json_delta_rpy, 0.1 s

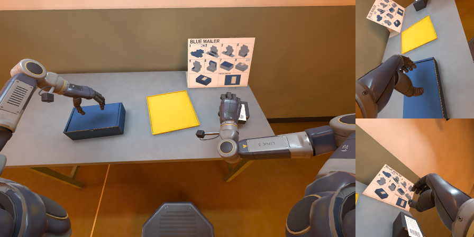R 539 -199 203, 84 -14 -53, 52 -9 85, 25, tips 15 27 124, 21 67 125, 4 67 125, -13 68 122, -28 70 109. L 530 393 168, -7 8 -99, -51 85 11, 63, tips 15 -8 125, 21 -86 125, 4 -86 125, -13 -87 121, -27 -89 109. Base. Head 0 53. Camera 107 -1 657, 60 0 -80, 0 -100 0

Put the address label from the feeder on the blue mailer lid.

{"base": {"forward": -8.0, "left": -20.8, "turn_left": -0.1}}
